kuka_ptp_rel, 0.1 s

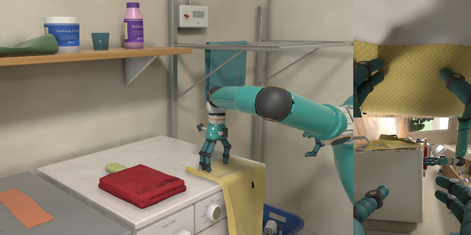R joints 18 33 6 139 101 -67 -51, 318 -69 842, 8 99 -13, 1 13 99, 69, tips 0 -44 145, 12 43 147, -12 43 147. L joints 83 115 -52 116 -72 83 -63, 411 428 867, 0 1 -100, 0 -100 -1, 85, tips 0 52 145, 12 -50 146, -12 -50 146. Torso joints 332. Camera -362 1394 1317, 69 -69 -23, -71 -71 0

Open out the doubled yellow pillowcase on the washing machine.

R: GRIP(69.3)
L: PTP_REL {A1 0.01, A2 -0.06, A3 0.01, A4 0.00, A5 -0.03, A6 0.03, A7 0.05}
L: GRIP(84.6)
